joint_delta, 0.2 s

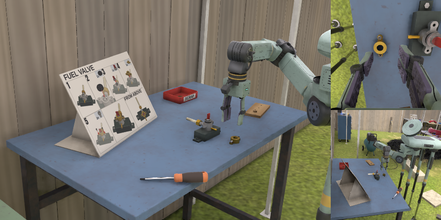R joints 31 108 -65 129 -60 97 7, 474 207 92, 0 0 -100, 99 13 0, 46. Torso joints 585. Base. Camera -384 1311 631, 70 -63 -35, -66 -75 3

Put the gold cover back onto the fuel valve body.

R506487480536482478517500 B500500500
